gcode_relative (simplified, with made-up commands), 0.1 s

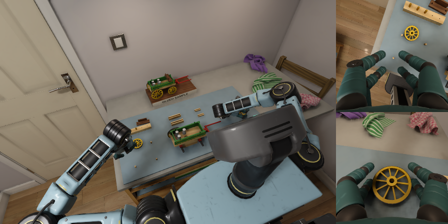R 510 -415 838, 18 -86 -47, -98 -21 0, 63, tips 19 -41 132, 19 38 132, -19 47 131, -19 -48 131. L 402 299 985, 32 11 -94, 34 -94 0, 23, tips 19 20 131, 19 -20 131, -19 -20 131, -19 20 131. Base. Camera -38 188 1629, 66 -16 -74, -33 -94 -8

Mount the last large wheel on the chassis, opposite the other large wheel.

T1 G91 G1 X0.0 Y0.0 Z5.3 A0.0 B0.0 C0.0 S77.6
T1 M100 (index) 0.0 0.7 1.2
T2 G91 G1 X0.0 Y0.0 Z0.0 A0.0 B0.0 C0.0 S23.7
